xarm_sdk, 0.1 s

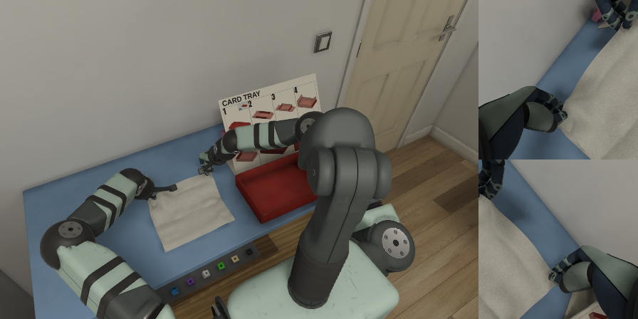R 632 -45 90, -2 7 -100, 99 10 -1, 0, tips 13 37 102, 14 48 105, 3 45 104, -11 41 103. L 620 150 78, -1 -8 -100, -99 10 1, 0, tips 15 -40 101, 18 -52 105, 3 -52 104, -11 -47 102. Base. Camera -87 206 911, 62 -33 -71, -47 -88 0
right.set_servo_cartesian([631.8, -45.2, 89.8, -179.4, -4.1, 95.9])
right.set_gripper_position(0)
right.move_thumb(12.6, 37.3, 102.2)
right.move_index(13.7, 47.8, 105.3)
right.move_middle(2.8, 44.5, 103.7)
right.move_ring(-10.6, 41.2, 102.5)
left.set_servo_cartesian([620.0, 150.1, 78.1, 179.6, -4.5, -95.8])
left.set_gripper_position(0)
left.move_thumb(14.5, -40.2, 101.1)
left.move_index(18.0, -52.0, 105.5)
left.move_middle(2.7, -51.7, 104.4)
left.move_ring(-10.9, -47.1, 101.9)
base.move(0.0, 0.0, 0.0)

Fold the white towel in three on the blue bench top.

right.set_servo_cartesian([617.1, -45.2, 102.9, -177.4, -4.0, 95.8])
right.move_thumb(15.7, 58.1, 91.1)
right.move_index(16.6, 31.2, 98.4)
right.move_middle(3.7, 40.2, 101.4)
right.move_ring(-10.6, 41.6, 102.5)
left.set_servo_cartesian([607.2, 151.0, 89.8, 177.4, -4.4, -95.6])
left.move_thumb(15.5, -57.0, 92.0)
left.move_index(17.0, -36.5, 99.2)
left.move_middle(3.3, -45.1, 101.5)
left.move_ring(-10.9, -47.0, 101.8)
base.move(0.1, 0.0, 0.0)
